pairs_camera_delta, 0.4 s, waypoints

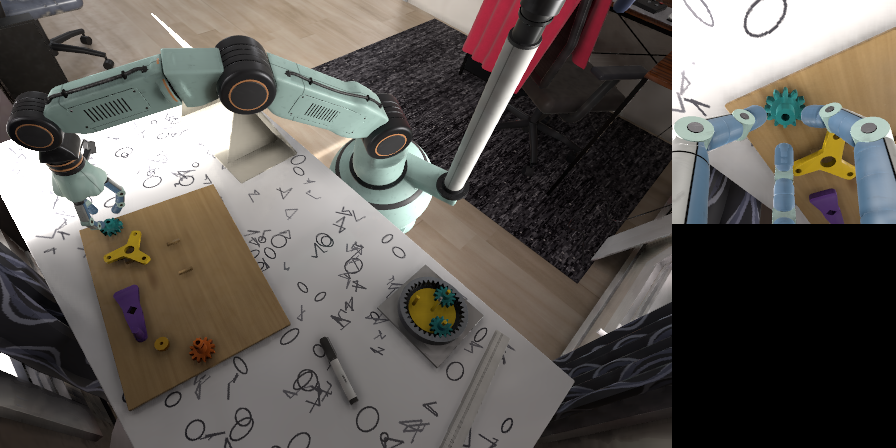R -520 -23 816, -9 59 80, 92 36 -16, 36, tips 0 -26 146, 22 13 146, -22 13 146. Base. Camera 753, 9 -59 -80

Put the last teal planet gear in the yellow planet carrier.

position x=-1 y=+16 z=+21 grip=-1 thumb thumb_x=+0 thumb_y=+0 thumb_z=+0 index index_x=+0 index_y=+0 index_z=+0 middle middle_x=+0 middle_y=+0 middle_z=+0 | base forward=+0 left=+0 turn_left=+0.0
